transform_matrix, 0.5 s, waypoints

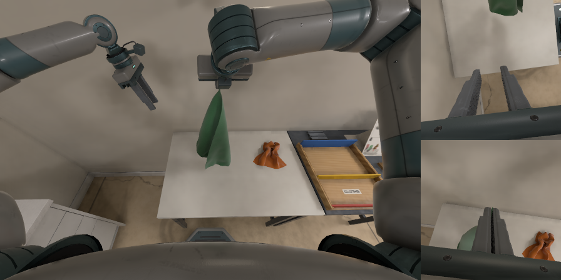R 583 -31 561, 70 2 -71, 2 -100 0, 2. L 618 243 453, 1 -26 -97, -100 -2 -1, 36. Base. Head 0 52. Camera 132 2 828, 61 0 -79, 0 -100 0
right matrix: 0.712 0.022 0.702 0.583 0.014 -1.000 0.017 -0.031 0.702 -0.002 -0.712 0.561; gripper: 0.002
left matrix: 0.018 -1.000 0.011 0.618 -0.966 -0.020 -0.257 0.243 0.257 -0.006 -0.966 0.453; gripper: 0.036
base: 0.000 0.000 0.000
head: -0.001 0.907

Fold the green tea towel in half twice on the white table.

right matrix: 0.712 0.021 0.702 0.583 0.013 -1.000 0.016 -0.030 0.702 -0.002 -0.712 0.561; gripper: 0.000
left matrix: 0.018 -1.000 0.004 0.618 -0.968 -0.018 -0.251 0.244 0.251 0.001 -0.968 0.453
base: -0.001 -0.001 0.000
head: 0.000 0.907
